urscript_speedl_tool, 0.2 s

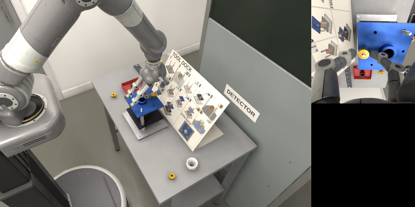R -13 792 761, 0 100 -1, -89 0 -46, 31, tips 0 -29 175, 30 125 157, 0 26 178, -30 122 159. Base. Camera 1792, 0 75 66, 100 1 0

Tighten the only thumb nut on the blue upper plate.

speedl(in_tool([0.000, 0.000, 0.000, 0.00, 0.00, 0.00]), a=5)
rq_move(215)
set_thumb([0.000, 0.010, 0.000])
set_index([0.000, 0.000, 0.000])
set_middle([0.000, -0.015, -0.001])
set_ring([0.000, -0.006, 0.006])
set_base([0.000, 0.000, 0.00])
